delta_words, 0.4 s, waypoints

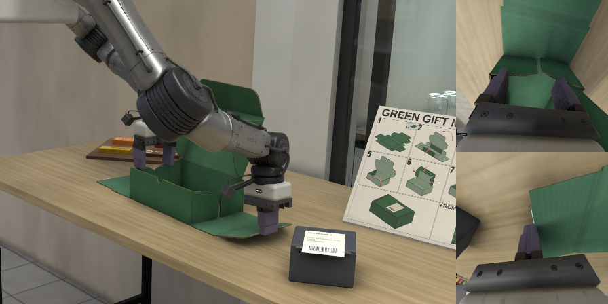R 109 499 1378, 6 100 -7, -66 9 74, 0. L -170 444 1687, -1 100 -1, 75 2 66, 78. Base. Camera 532, 1 24 97, 100 -4 0

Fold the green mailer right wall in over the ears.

R left 9 up 22 away 8 tipaway 1 tipleft 1 L left 2 down 9 away 1 tipaway 1 tipright 1 close 1
